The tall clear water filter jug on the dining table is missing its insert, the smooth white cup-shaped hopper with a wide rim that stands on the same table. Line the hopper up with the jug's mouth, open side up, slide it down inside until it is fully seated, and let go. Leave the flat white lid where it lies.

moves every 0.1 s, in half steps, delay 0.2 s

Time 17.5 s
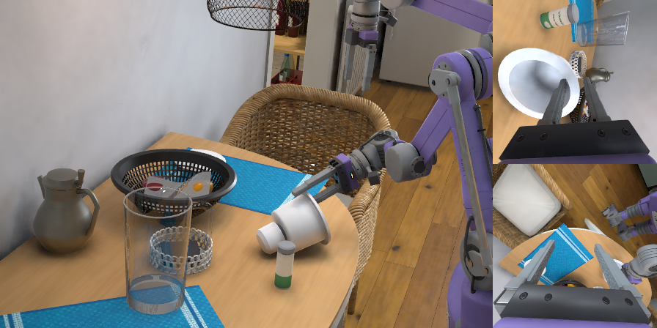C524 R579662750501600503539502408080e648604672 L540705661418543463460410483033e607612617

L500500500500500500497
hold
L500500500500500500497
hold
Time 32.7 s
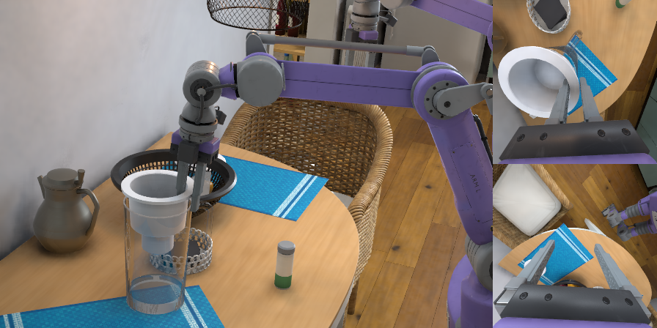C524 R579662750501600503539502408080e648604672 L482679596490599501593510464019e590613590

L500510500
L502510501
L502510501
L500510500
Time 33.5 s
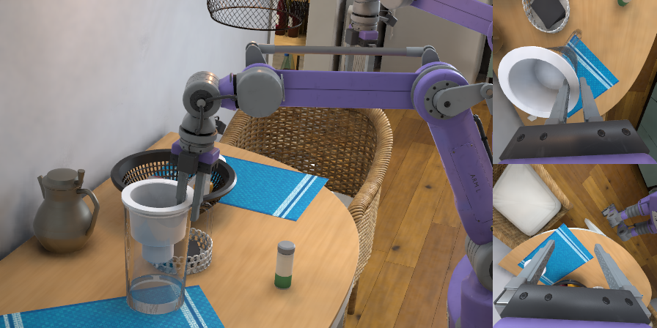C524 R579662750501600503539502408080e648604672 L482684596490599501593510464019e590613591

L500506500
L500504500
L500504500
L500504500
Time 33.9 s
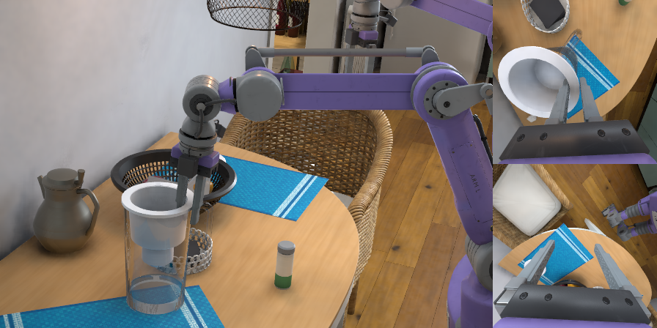C524 R579662750501600503539502408080e648604672 L482685596490599501593510464019e590613591

L500500500
hold
hold
hold
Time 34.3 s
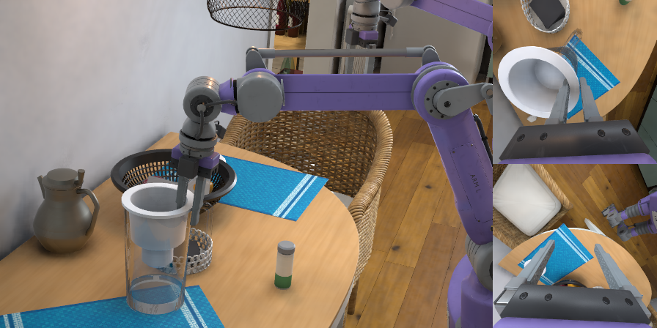C524 R580662750501600503539502408080e648604672 L482686596490599501593510464019e590613591

hold
hold
L500500500500500500514
L498500499500500500513
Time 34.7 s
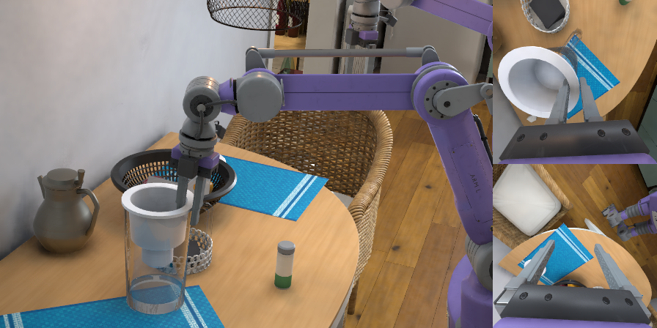C524 R579662750501600503539502408080e648604672 L482686596490599501593510464019e590613591

hold
hold
L500500500500500500540
hold
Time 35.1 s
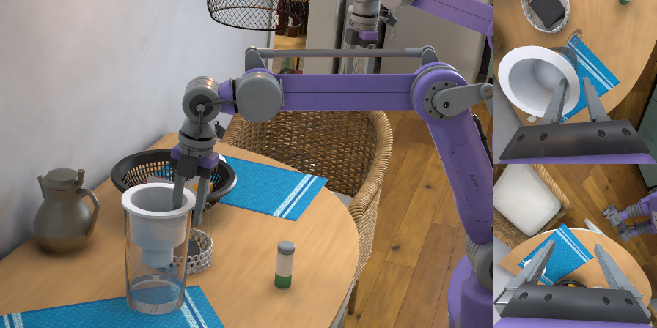C524 R579662750501600503539502408080e648604672 L482686596490599501593510464032e590613591

hold
hold
hold
hold
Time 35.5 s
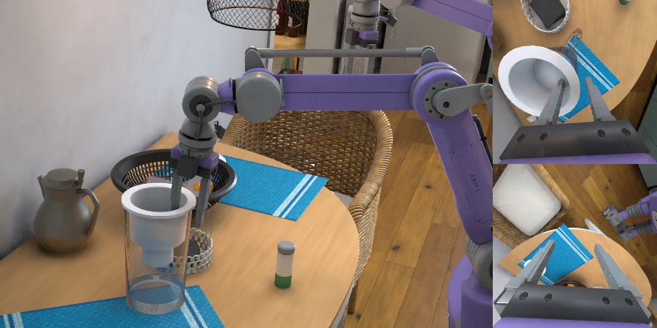C524 R579662750501600503539502408080e648604672 L482686596490599501593510464048e590613591

hold
L500498500
L500494500
L502486501
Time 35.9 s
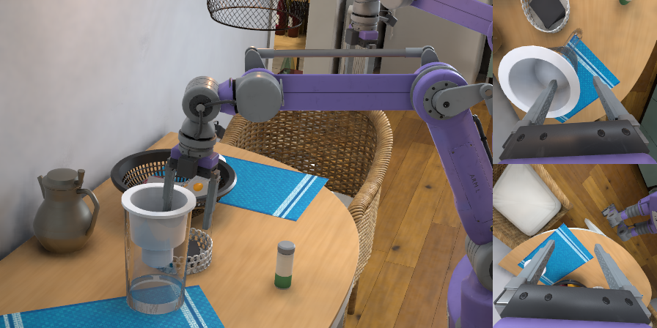C524 R579662750501600503539502408080e648604672 L482686596490599501593510464072e590613591

L502480501
L502474501
L502468501500500500503
L502464501
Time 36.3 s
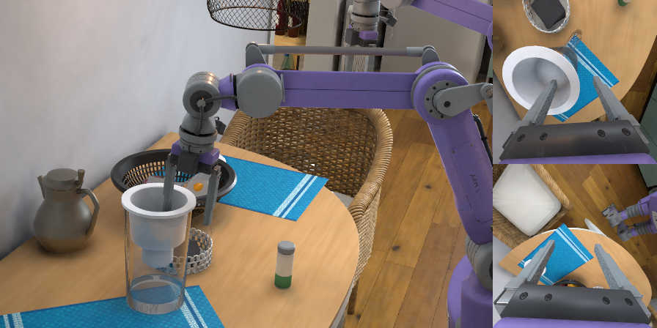C524 R579662750501600503539502408080e648604672 L482683596490599501593510464072e590613591

L502462501
L502464499
L505466497
L510468494
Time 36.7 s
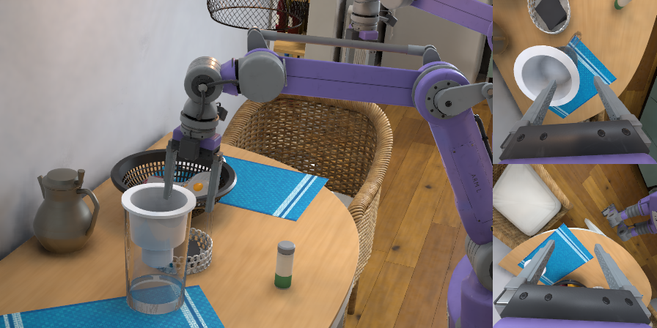C524 R579662750501600503539502408080e648604672 L482675596490599501593510464075e591613590

L516470494
L523474492
L530474489500498500503
L537476487
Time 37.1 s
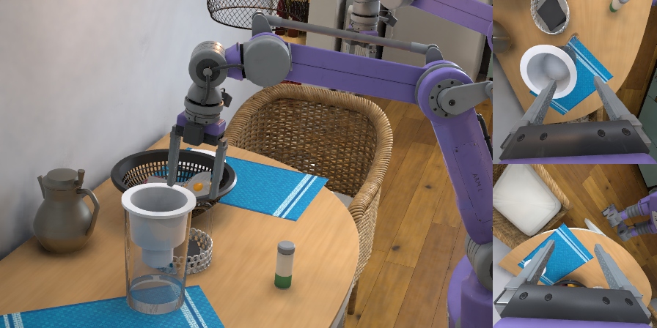C524 R579662750501600503539502408080e648604672 L485668595490599501593510464075e592612590

L541480486500500500504
L541484486
L539488485
L535492486
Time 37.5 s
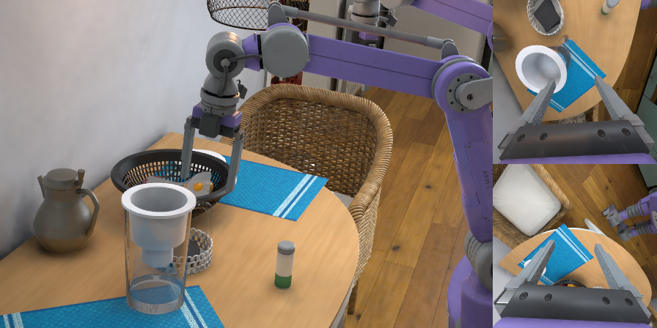C524 R579662750501600503539502408080e648604672 L492663592490599501593510465079e600608590

L530494489
L523494492
L516496494
hold
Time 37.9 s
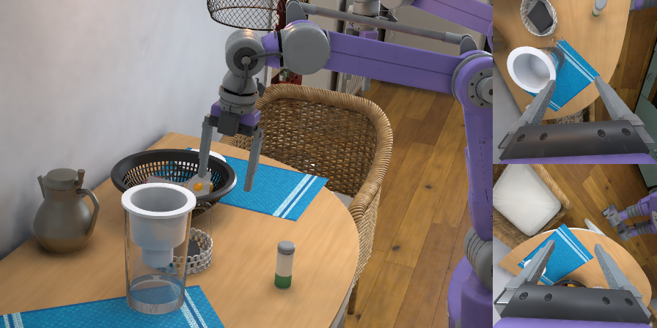C524 R579662750501600503539502408080e648604672 L500661589490599501593510464079e608606590

L502500499
hold
hold
hold
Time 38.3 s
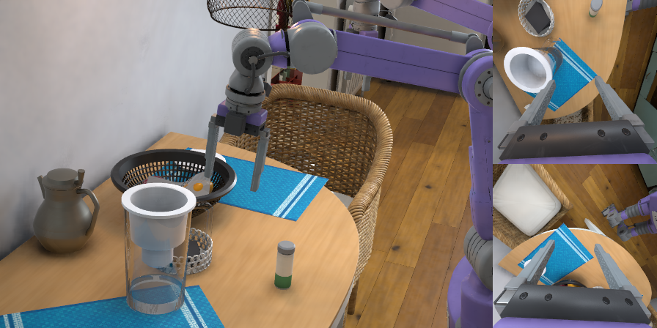C524 R579662750501600503539502408080e648604672 L502661589490599501593510464079e610605590

hold
hold
hold
hold
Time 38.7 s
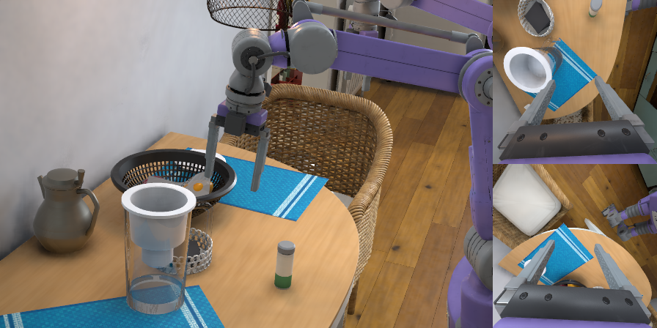C524 R579662750501600503539502408080e648604672 L502661589490599501593510464079e610605590

hold
hold
hold
hold
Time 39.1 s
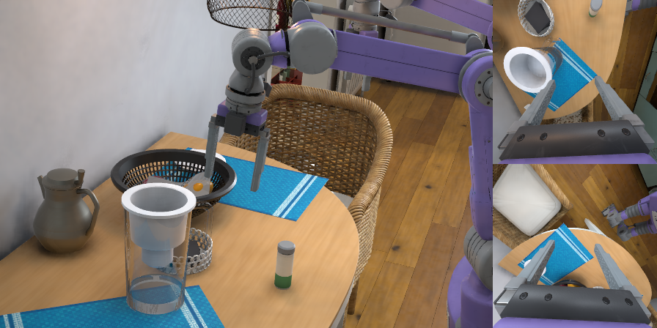C524 R579662750501600503539502408080e648604672 L502661589490599501593510464079e610605590

hold
hold
hold
hold
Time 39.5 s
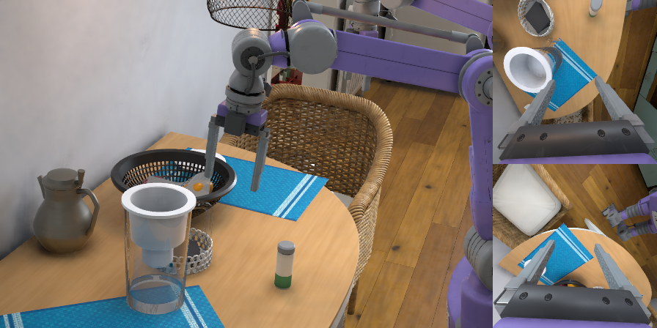C524 R579662750501600503539502408080e648604672 L502661589490599501593510464079e610605590

hold
hold
hold
hold
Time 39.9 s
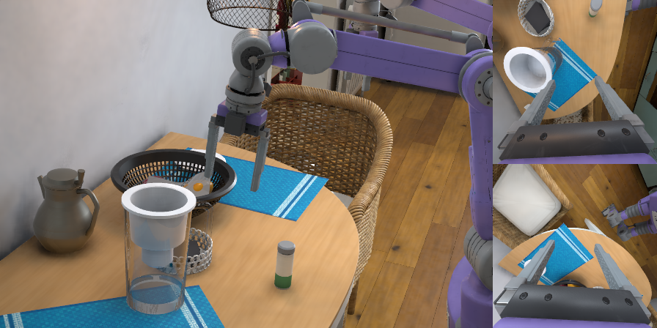C524 R579662750501600503539502408080e648604672 L502661589490599501593510464079e610605590

done
